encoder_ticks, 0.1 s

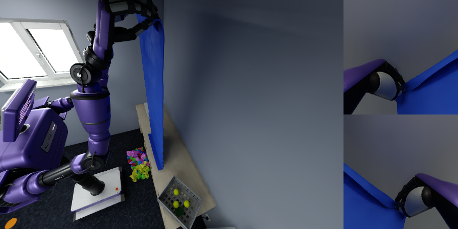R joints 105 4 -20 69 -10 -40 26, 904 -232 2399, 99 0 12, -12 0 99, 3, tips 27 73 217, 38 101 222, 7 103 220, -22 92 213, -48 95 191. L joints 105 4 -17 69 -9 -39 24, 905 249 2400, 99 1 13, 13 -1 -99, 1, tips 27 -85 214, 37 -114 220, 7 -110 221, -22 -106 213, -48 -109 191. Torso joints 787. Camera 765 -797 2450, 31 64 -70, 93 -37 8
3244,2099,1825,2832,1939,1595,2349,3,27,73,217,38,101,222,7,103,220,-22,92,213,-48,95,191,3237,2098,1851,2835,1946,1605,2323,1,27,-85,214,37,-114,220,7,-110,221,-22,-106,213,-48,-109,191,787

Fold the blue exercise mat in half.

3254,2133,1778,2870,1960,1557,2387,0,29,99,207,36,77,213,7,94,216,-22,92,213,-48,95,191,3243,2136,1805,2876,1973,1568,2357,0,30,-102,207,36,-100,216,7,-100,216,-22,-106,213,-48,-109,191,788
